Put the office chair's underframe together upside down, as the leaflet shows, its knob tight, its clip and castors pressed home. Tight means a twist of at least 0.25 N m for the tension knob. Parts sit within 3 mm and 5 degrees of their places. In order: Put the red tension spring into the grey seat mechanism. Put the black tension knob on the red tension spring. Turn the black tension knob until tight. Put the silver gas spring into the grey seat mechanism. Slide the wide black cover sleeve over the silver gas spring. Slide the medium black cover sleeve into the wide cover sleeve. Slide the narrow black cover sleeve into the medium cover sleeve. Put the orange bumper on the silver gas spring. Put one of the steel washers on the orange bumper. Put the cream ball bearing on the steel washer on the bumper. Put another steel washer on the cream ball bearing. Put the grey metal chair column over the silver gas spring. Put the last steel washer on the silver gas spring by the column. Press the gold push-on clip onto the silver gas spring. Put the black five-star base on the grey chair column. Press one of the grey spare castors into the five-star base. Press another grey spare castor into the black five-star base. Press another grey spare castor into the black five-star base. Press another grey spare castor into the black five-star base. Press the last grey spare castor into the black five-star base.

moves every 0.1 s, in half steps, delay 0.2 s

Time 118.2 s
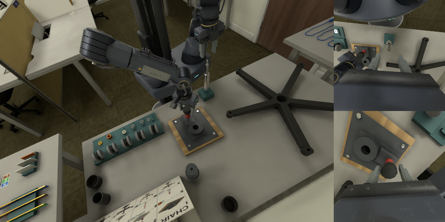C553 R495660365501600500406501535054e432554362 L526609407500600500591500540050e546531480

R500498502500406500500
R498498500500406500500
R498500502500406500500
R500500502498406500500e489526484
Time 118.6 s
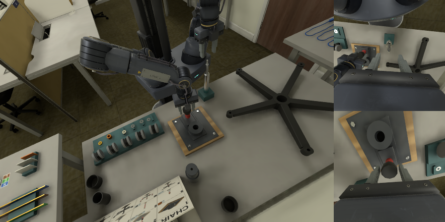C553 R495659365500600500406500465054e429559359 L526609407500600500591500540050e546531480

R500498502498406500500
R500498502500408500500
R499498504500412500500
R500500502500430500500
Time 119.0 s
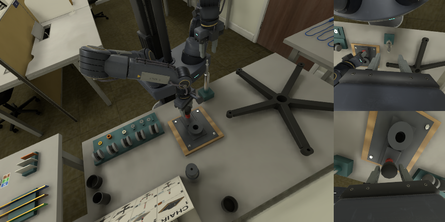C553 R495659365500600500451500413054e426564356 L526609407500600500591500540050e546531481

R500500502500452500500e496518487
R500498502500476500500
R500498502
hold
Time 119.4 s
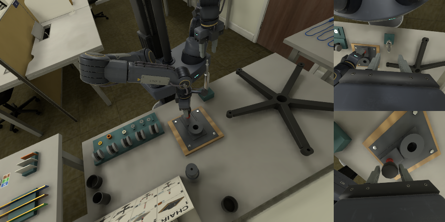C553 R495659365500600500486500401054e425567354 L526609407500600500591500540050e546531480

hold
R500500502500500500497
R500500502500500500497
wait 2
R500498502500500500497
R500498502500500500497
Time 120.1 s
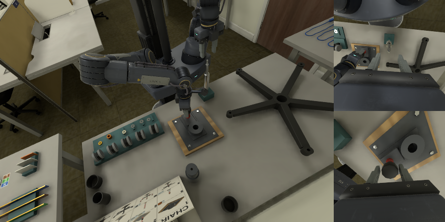C553 R495660365500600500488500401054e425567353 L526609407500600500591500540050e546531480

R500498500498500500497
hold
R500498502500500500497
hold
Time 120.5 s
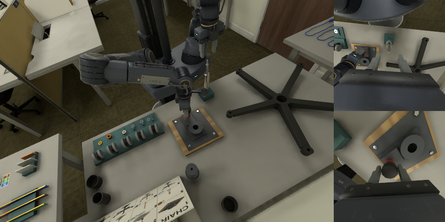C553 R495660365500600500488500401048e425567353 L526609407500600500591500540050e546531480

R499498504500500500497
hold
R499500504500500500497
hold
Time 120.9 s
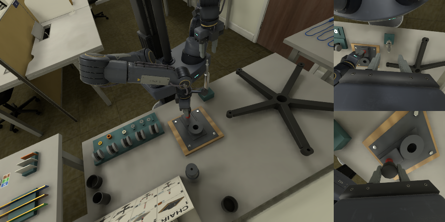C553 R495659365501600500488500401043e425567353 L526609407500600500591500540050e546531480

R499498504500500500497
R499498504500500500497
R499498504500500500497
R499498504500500500497
R499498504500500500497
R499500504500500500497
R499500504500500500497
R501502504500506500500
R501502504500530500497
R499502504500556500500
R499502504500576500500
R499502504502586500497e510484510
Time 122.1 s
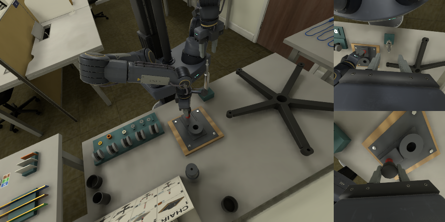C553 R495659365500600500473500404043e426565355 L526609407500600500591500540050e546531480

R499502504502594500497
R499502504500598500500
R499502504500594500500
R499500504500592500500e510484514
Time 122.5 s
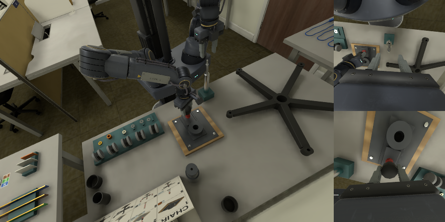C553 R495660365500600500420500440043e428560358 L526609407500600500591500540050e546531480

R499500504500594500500
R499500504500596500497
R497500504500594500500
R497500504500596498500
